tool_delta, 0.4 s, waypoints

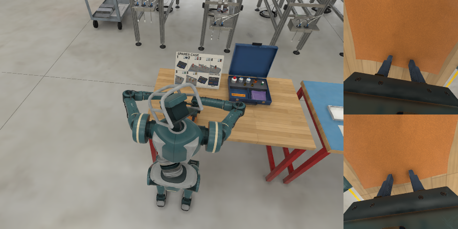R 176 1256 961, 0 100 0, 20 0 98, 43. L -12 1255 1000, 0 100 0, -20 0 -98, 45. Base. Camera 1272, 0 79 62, 100 0 0

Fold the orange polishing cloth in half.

R500500505500500500500 L501500505500500500497 B500500500
